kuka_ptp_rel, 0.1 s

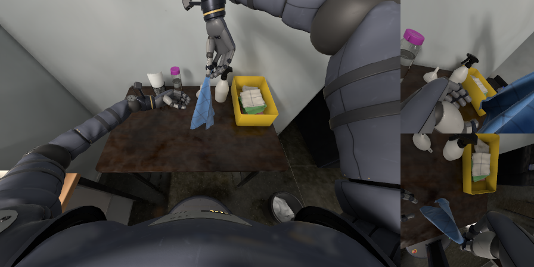R joints 112 4 -107 53 122 -114 93, 523 -31 1037, -67 28 -69, 35 -70 -62, 0, tips 15 42 126, 22 51 126, 4 49 127, -13 47 121, -27 49 109. L joints 46 43 -60 83 138 -37 -3, 567 68 859, -30 -92 -25, -95 31 0, 34, tips 15 -23 124, 21 -71 125, 4 -71 125, -13 -72 121, -28 -73 109. Torso joints 603. Base. Head 0 57. Camera 120 0 1300, 54 0 -84, 0 -100 0

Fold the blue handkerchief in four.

L: GRIP(33.5)
